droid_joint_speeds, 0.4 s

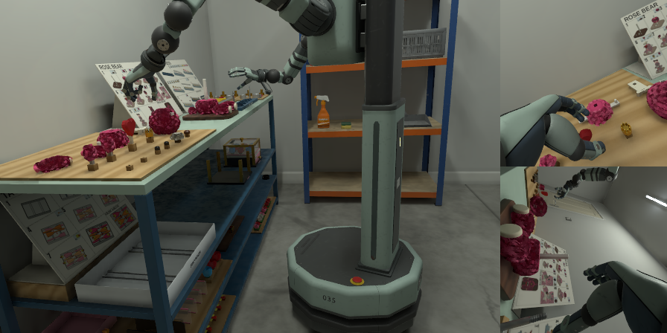R joints 84 36 26 58 -76 -10 -104, 631 -191 922, 81 46 -38, -10 73 67, 81, tips 13 -11 103, 18 89 104, 3 89 105, -11 90 102. L joints 136 38 -58 90 -57 2 -2, 444 560 939, 26 -33 -91, -87 -49 -7, 45, tips 13 -10 105, 20 -68 106, 5 -68 105, -8 -34 55. Torso joints 708. Base. Camera -397 1315 1026, 52 -80 -28, -85 -53 -7

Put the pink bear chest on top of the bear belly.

[0.00, 0.00, 0.00, 0.00, 0.00, 0.00, 0.00, 0.00, 0.000, 0.000, 0.000, 0.000, 0.000, 0.000, 0.000, 0.000, 0.000, 0.000, 0.000, 0.000, -0.01, 0.27, 0.02, -0.44, -0.02, -0.35, 0.31, 0.44, 0.000, 0.000, 0.000, 0.000, 0.000, 0.000, 0.000, 0.000, 0.000, 0.000, 0.000, 0.000, 0.000, 0.000, 0.000, 0.000]
